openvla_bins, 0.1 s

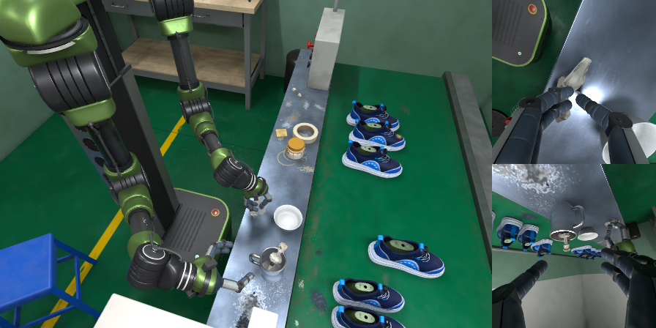R -23 257 755, 65 -2 76, -62 -60 51, 79, tips 0 -49 145, 12 48 147, -12 48 146. L 45 155 1061, 14 63 77, 99 -14 -6, 3, tips 0 11 145, 12 -9 146, -12 -9 146. Camera 1680, -1 -64 -77

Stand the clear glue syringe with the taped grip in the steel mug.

128 128 128 128 128 128 162 128 128 128 128 128 128 128 128 128 128 126 129 128 129 129 9 128 128 128 128 128 128 128 128 128
